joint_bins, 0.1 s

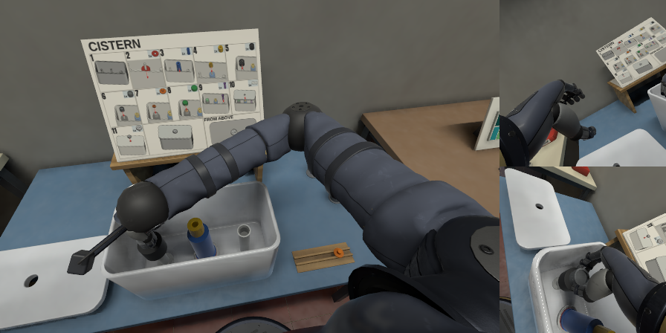R joints 77 12 -93 114 44 -82 77, 413 86 179, -7 -3 -100, 89 46 -7, 29, tips 17 24 124, 24 69 126, 5 68 125, -10 42 56, -22 42 51. L joints -51 62 64 125 -70 39 160, 429 381 364, 47 -36 -81, -77 28 -57, 65, tips 15 -6 124, 21 -86 126, 4 -87 126, -13 -87 122, -27 -87 110. Torso joints 702. Base. Head -26 49. Camera 120 -34 670, 59 -28 -76, -44 -90 0

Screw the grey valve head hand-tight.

124 117 130 120 127 101 163 38 128 128 128 128 128 128 128 128 128 128 128 128 128 128 128 128 128 128 128 127 128 129 173 128 128 128 128 128 128 128 128 128 128 128 128 128 128 128 128 128 128 128 128 128
